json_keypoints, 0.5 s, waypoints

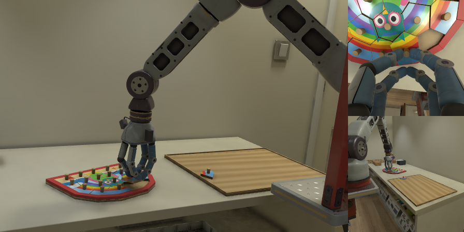R 652 453 56, 0 -1 -100, 19 -98 1, 7, tips 18 -10 146, 18 13 146, -18 7 146, -18 -4 146. Camera -451 1001 478, 84 -50 -20, -49 -87 9
{"arm": {"points": [652.0, 453.3, 175.9, 649.7, 465.8, 55.8, 654.9, 439.6, 56.0], "thumb": [18.2, -10.2, 145.9], "index": [18.4, 12.6, 145.9], "middle": [-18.4, 6.8, 145.9], "ring": [-18.4, -4.1, 146.1]}}

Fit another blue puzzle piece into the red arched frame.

{"arm": {"points": [650.2, 455.7, 167.2, 648.7, 466.2, 47.3, 652.0, 446.4, 47.2], "thumb": [18.2, -1.6, 142.2], "index": [18.4, -1.0, 140.3], "middle": [-18.4, -7.2, 138.9], "ring": [-18.4, 10.6, 138.7]}}
